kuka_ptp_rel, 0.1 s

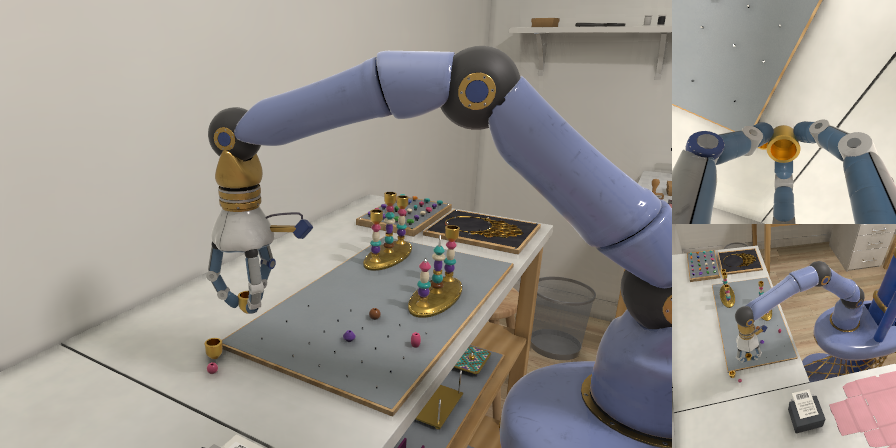R joints -16 41 1 68 -1 72 -72, 602 159 950, -1 0 -100, 3 100 0, 23, tips 0 -20 146, 17 9 147, -17 10 146. Torso joints 480. Base. Camera 92 715 1330, 50 -80 -33, -85 -53 0

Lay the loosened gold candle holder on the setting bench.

PTP_REL {A1 -1.49, A2 3.50, A3 -0.30, A4 -4.89, A5 0.20, A6 1.40, A7 3.61}
GRIP(7.8)
